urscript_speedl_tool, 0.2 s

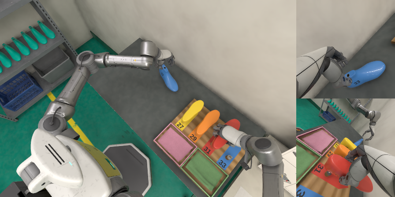R 310 834 137, 7 100 6, -69 0 73, 45, tips 13 18 134, 25 78 135, 7 81 135, -11 82 132. L 54 847 596, 0 100 -1, -87 0 -48, 46, tips 13 -19 134, 25 -82 135, 6 -81 135, -11 -83 131. Base. Camera 978, -7 91 40, 100 7 0

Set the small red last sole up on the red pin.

speedl(in_tool([0.002, -0.001, 0.014, 0.00, 0.00, 0.00]), a=5) # right
rq_move(180) # right
set_thumb([0.000, 0.000, 0.000]) # right
set_index([0.000, 0.000, 0.000]) # right
set_middle([0.000, 0.000, 0.000]) # right
set_ring([0.000, 0.000, 0.000]) # right
speedl(in_tool([0.000, 0.000, 0.000, 0.00, 0.00, 0.00]), a=5) # left
rq_move(140) # left
set_thumb([0.000, 0.000, 0.000]) # left
set_index([0.000, 0.000, 0.000]) # left
set_middle([0.000, 0.000, 0.000]) # left
set_ring([0.000, 0.000, 0.000]) # left
set_base([0.000, 0.000, 0.00])
